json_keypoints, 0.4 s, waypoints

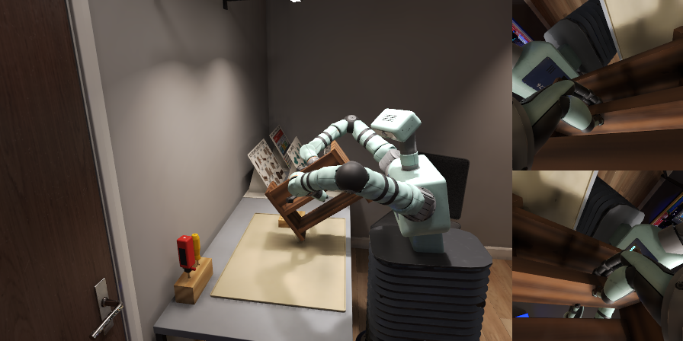R 419 -81 264, 12 97 -23, -88 0 -47, 8, tips 2 30 102, 18 47 104, 4 54 106. L 419 22 265, 12 -97 -23, 89 0 47, 9, tips 3 -31 102, 19 -48 105, 5 -55 106. Base. Camera 362 1444 821, 20 -93 -31, -98 -20 -4
{"right": {"points": [404.0, -197.0, 291.6, 431.4, -81.2, 270.7, 406.4, -81.1, 257.4], "thumb": [1.5, 30.0, 101.7], "index": [18.4, 47.2, 104.5], "middle": [3.5, 54.5, 106.0]}, "left": {"points": [405.4, 138.3, 292.2, 432.1, 22.3, 271.3, 406.8, 22.4, 258.0], "thumb": [3.1, -30.7, 102.0], "index": [18.7, -48.5, 105.1], "middle": [4.9, -55.3, 106.2]}, "base": [0.0, 0.0, 0.000]}

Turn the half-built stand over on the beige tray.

{"right": {"points": [402.9, -196.2, 293.3, 426.7, -80.4, 270.7, 409.0, -80.3, 261.3], "thumb": [25.1, 74.2, 65.6], "index": [16.4, 15.6, 81.6], "middle": [5.4, 28.2, 89.9]}, "left": {"points": [404.2, 137.9, 294.5, 427.3, 21.9, 271.7, 409.6, 22.0, 262.4], "thumb": [25.7, -74.7, 65.0], "index": [16.6, -14.0, 80.0], "middle": [5.0, -27.5, 88.8]}, "base": [-0.1, -0.5, 0.000]}
